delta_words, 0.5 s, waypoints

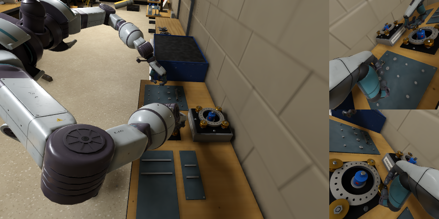R 122 702 614, -1 100 -1, 71 2 70, 6, tips 24 39 133, 26 77 136, 9 53 89. L 7 650 1002, 0 100 0, -93 0 38, 9, tips 24 -37 133, 27 -79 135, 8 -54 93. Base. Camera 1554, 6 66 75, 100 -8 0

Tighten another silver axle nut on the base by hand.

R right 3 up 1 away 2 tipaway 1 ccw 26 open 1t500500500i500500500m500501503 L right 0 close 1t500501500i500500500m500500500 B500500500
